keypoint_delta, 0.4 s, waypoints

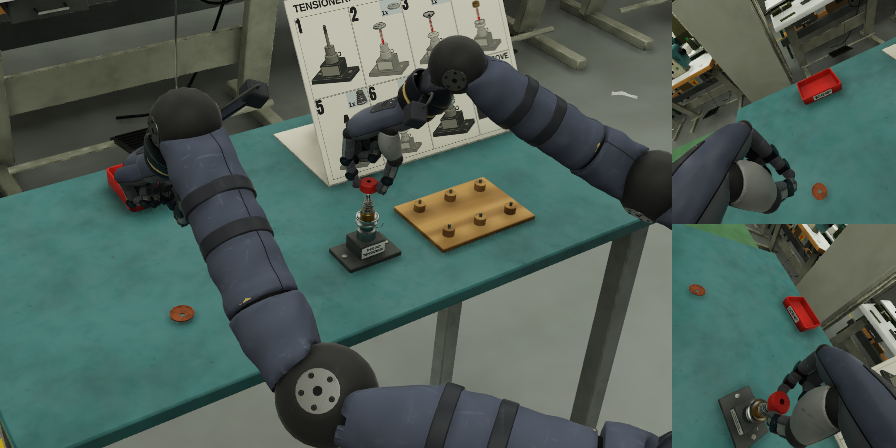R 65 725 1127, 0 100 0, -92 0 39, 11, tips 16 28 124, 15 65 126, 7 44 64, -10 41 58, -22 41 52. L -175 669 960, 13 98 12, 67 1 -74, 0, tips 15 -40 124, 18 -51 126, 7 -44 68, -10 -41 61, -22 -40 55. Base. Camera 852, 1 58 82, 100 -3 0

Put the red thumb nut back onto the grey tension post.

R500504501490499504511499495t500506498i500494498m500500500r500499501l500500500 L500500500503500496497500503t500496499i500504499m500500500r500500501l500500500
